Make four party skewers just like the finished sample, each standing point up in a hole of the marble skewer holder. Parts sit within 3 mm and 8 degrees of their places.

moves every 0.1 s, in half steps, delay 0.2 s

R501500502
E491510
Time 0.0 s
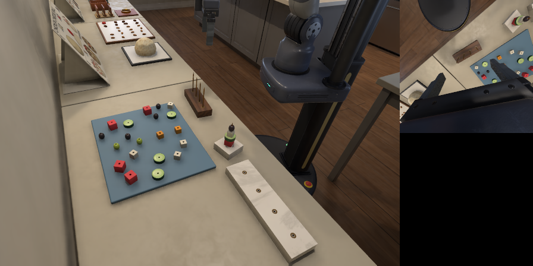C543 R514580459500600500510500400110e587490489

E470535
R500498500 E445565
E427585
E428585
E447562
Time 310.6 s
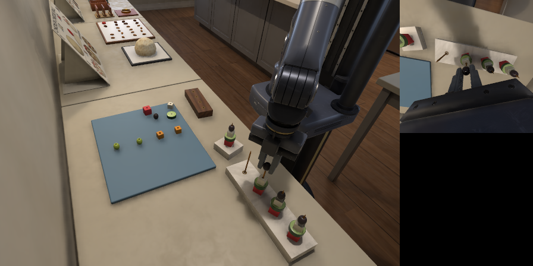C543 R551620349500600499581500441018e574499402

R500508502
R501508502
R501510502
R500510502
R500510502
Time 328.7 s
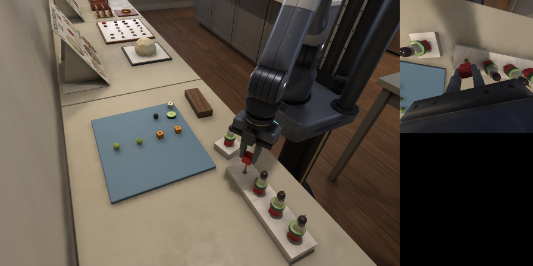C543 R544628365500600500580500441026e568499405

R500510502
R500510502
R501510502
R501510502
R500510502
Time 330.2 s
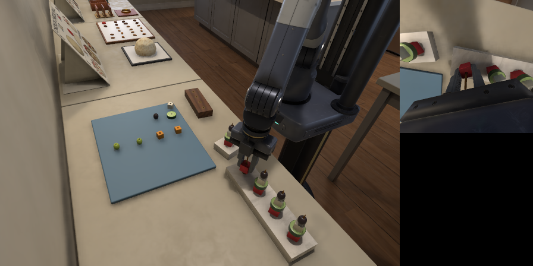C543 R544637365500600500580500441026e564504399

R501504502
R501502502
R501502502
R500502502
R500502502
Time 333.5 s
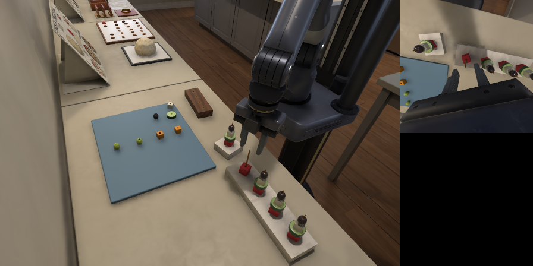C543 R544618365500600500580500441038e573495412

hold
R485496509500500500504
R473494516
R466494523
R460494527
R453492532
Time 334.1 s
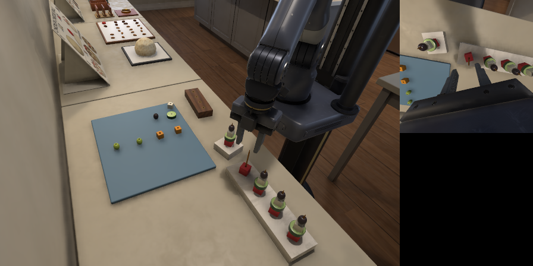C543 R540617367500600500580500441042e571495414

R448490537
R443492540500500500505
R442496545500500500504
R444502554
R447508563
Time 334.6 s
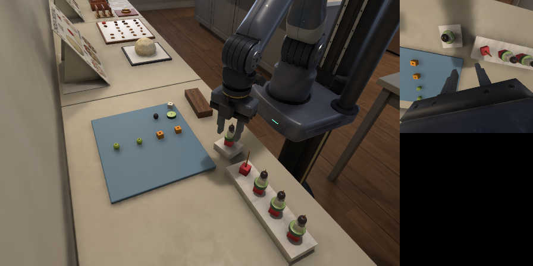C543 R526615377500600499580499441046e566495419

R448514568
R450516570500500502505
R449520572
R449522574502500500504
R447522575
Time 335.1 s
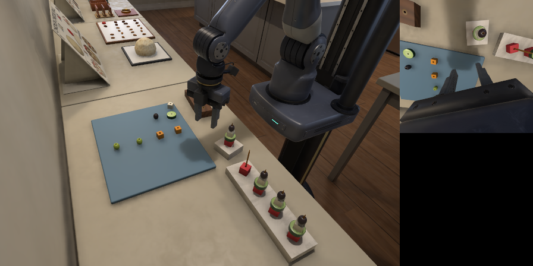C543 R512618394500600499581499441051e557496424

R447520575
R451520574
R456520572
R456516572
R456514570
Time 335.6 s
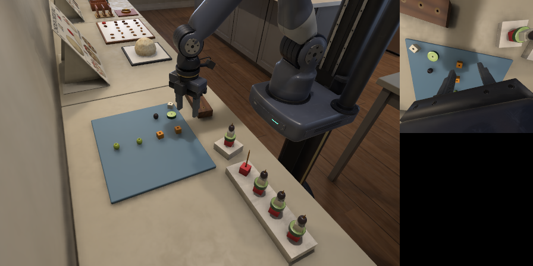C543 R497625415500600499581499441053e546500431

R458518564
R460524556
R472538540
R483552527
R492556515
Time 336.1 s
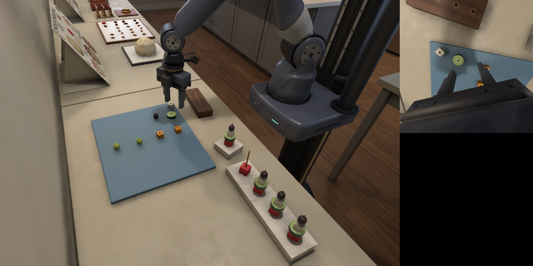C543 R486631432500600499581499441053e536506438

R499550504
R502542500
R502532500
R500518500
R500506500
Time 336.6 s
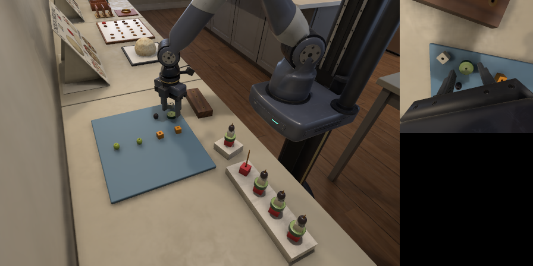C543 R484645434500600500581500441053e528514438

R500500500
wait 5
R502500499
hold
hold
hold
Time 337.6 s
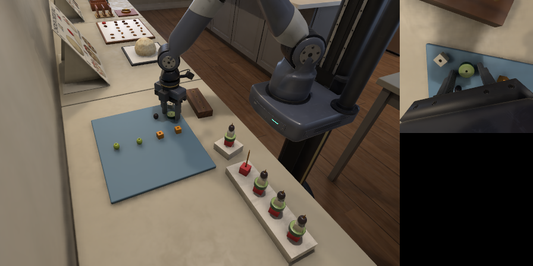C543 R484646434500600500581500441053e527514438

R502502500
R502504500
hold
R500502500
R500502500500500500496
hold
R500502500500500500496
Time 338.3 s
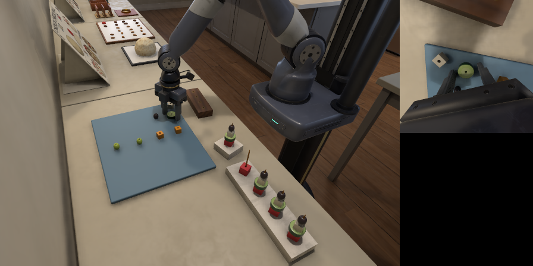C543 R484647434500600500581500441053e527515438

R500502500500500500496
hold
R502502500500500500496
hold
R502502500500500500496
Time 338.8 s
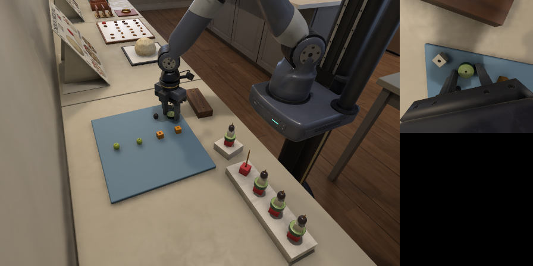C543 R484647434500600500581500441042e526515438

hold
R500502500500500500496
hold
R500502500500500500496
hold
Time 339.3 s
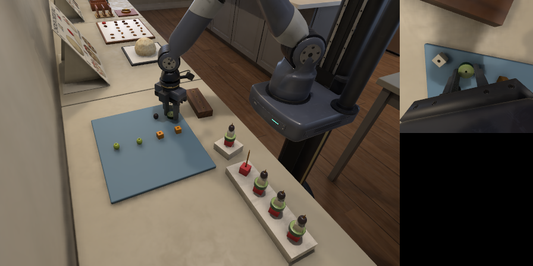C543 R484647434500600500580500441035e527515438

R500502500500500500496
hold
R502502500500500500505
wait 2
R502492500
R500482500
R500472500
R500468498
R502464499
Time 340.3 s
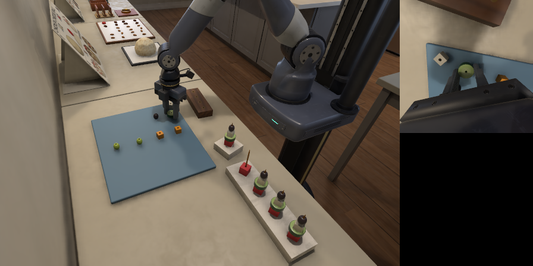C543 R484642434500600500580500441035e529513438

R502460499
R508460494
R514464485
R519468474
R525476465
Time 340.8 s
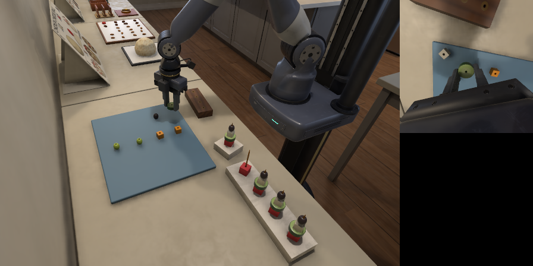C543 R486632431500600500580500441035e536507437

R529482458
R529482456
R534482455
R534482455
R536482455
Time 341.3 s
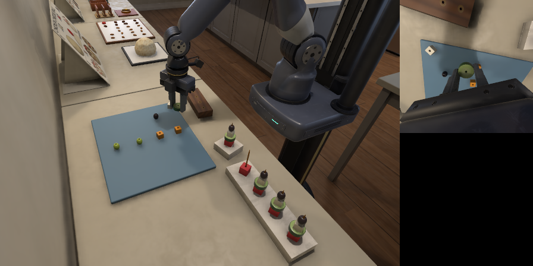C543 R493628420500600500580500441035e543502432

R536480453
R537480451
R535482449
R535482449
R535482449
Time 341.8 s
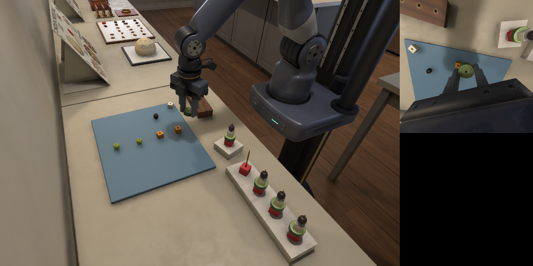C543 R503623407500600500580500441035e552498427

R537482449
R537482449
R537482449
R539482450
R539482448
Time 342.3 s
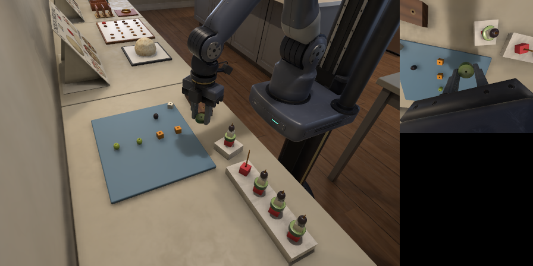C543 R512618392500600500580500441035e559496423

R535484449
R535484451
R538486456
R541490460
R543496465
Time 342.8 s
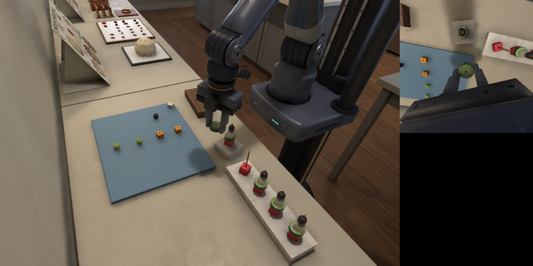C543 R524614377500600500580500441035e565495419

R546498472
R545498476
R544498480
R541498483
R537500484
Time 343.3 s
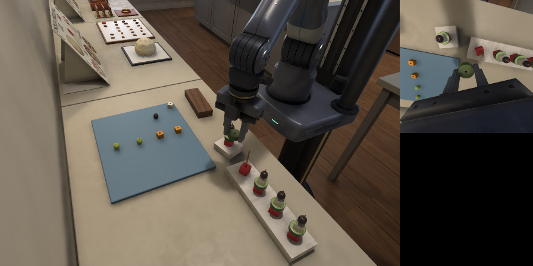C543 R535613370500600500580500441035e571494417

R533504483
R526512486
R518518492
R511518498
R504516501
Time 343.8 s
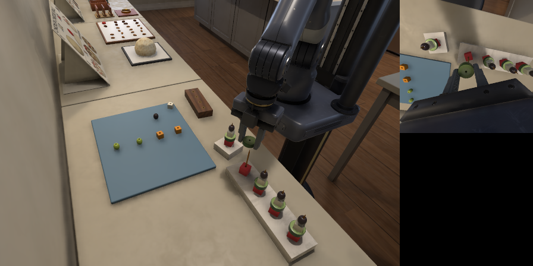C543 R543616366500600500580500441035e573494414

R500512500
R500506500
R500502502
hold
hold
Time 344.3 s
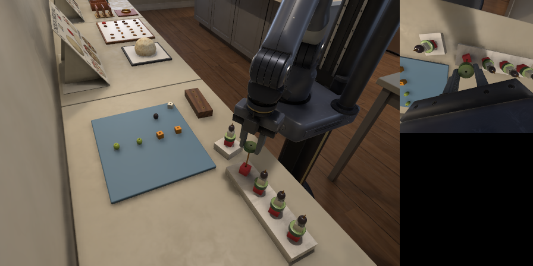C543 R543619366500600500580500441035e572495412

hold
hold
hold
hold
R500500502
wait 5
R502500500
R502502500
R500504502
R500504502
R500502502
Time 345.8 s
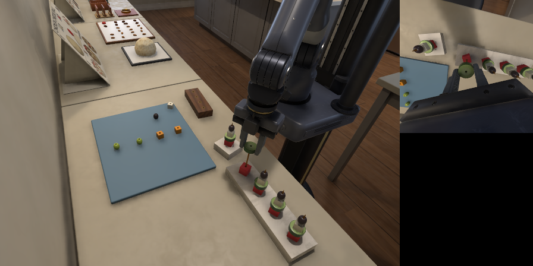C543 R543619365500600500580500441035e572495411

R500502502
R500504502
R500506502
R500506500
R500508498
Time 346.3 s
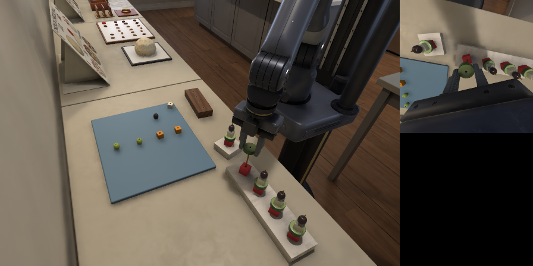C543 R543621366500600500580500441035e571496410

R500508498
R502510500
R502510500
R500510500
R500508500
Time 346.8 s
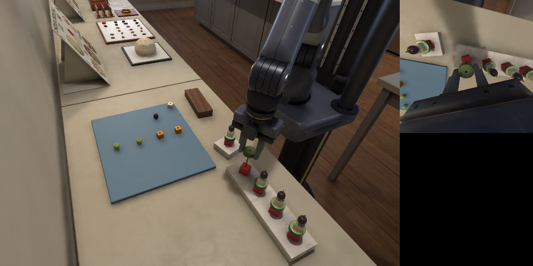C543 R544624365500600500580500441035e570497408

R500510500
R501510502
R501510502
R501510502
R500510502
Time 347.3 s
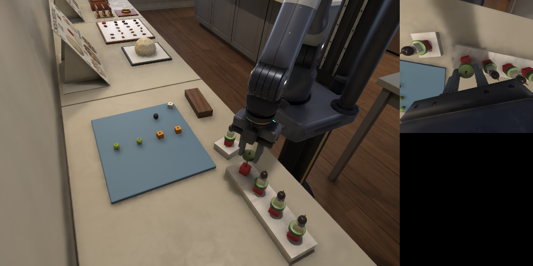C543 R544626365500600500580500441035e569498406

R500510502
R500510502
R500510502
R500510502
R501510502
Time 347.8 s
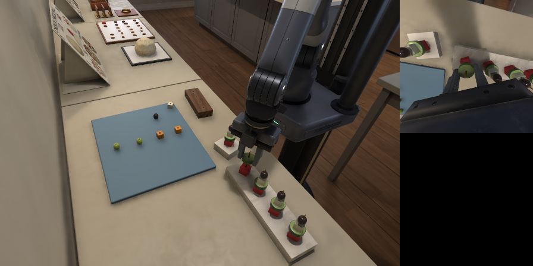C543 R544630365500600500580500441035e567500404

R501510502
R500510502
R500510502
R500510502
R501510502
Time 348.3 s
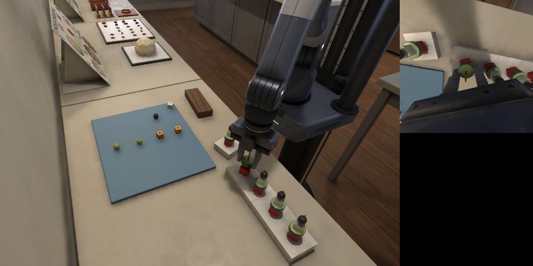C543 R544633365500600500580500441035e566502402

R501508502
R500504502
R500502502
R500502502
R500504502
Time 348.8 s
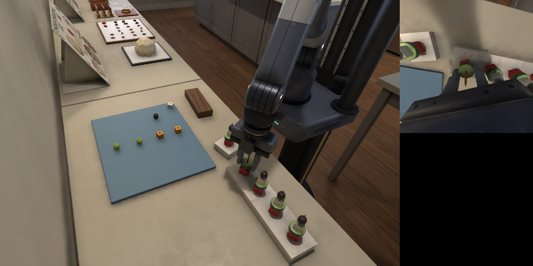C543 R544635365500600500580500441035e565503400

hold
R500502502
R501502502
R501502502
R500502502
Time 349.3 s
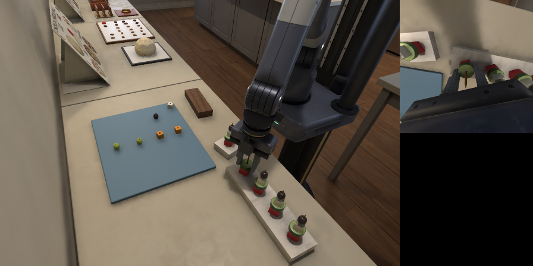C543 R544636365500600500580500441035e565503400

R500502502
R500498502
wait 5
R500500502500500500514
hold
hold
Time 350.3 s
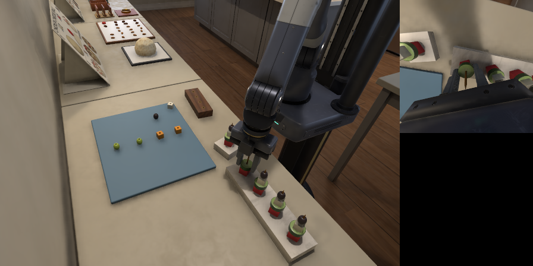C543 R544636365500600500580500441035e565503399

hold
R501492502
R501474502
R500456500
R502442500
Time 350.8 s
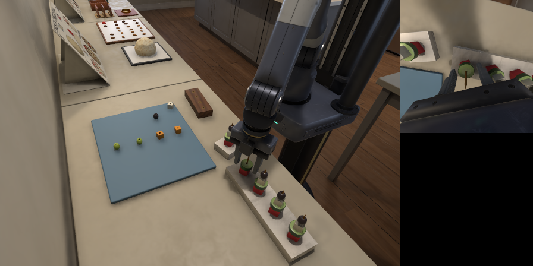C543 R544635365500600500580500441049e566502401

R504436501
R501444502
R498458501
R498476501
R500490502
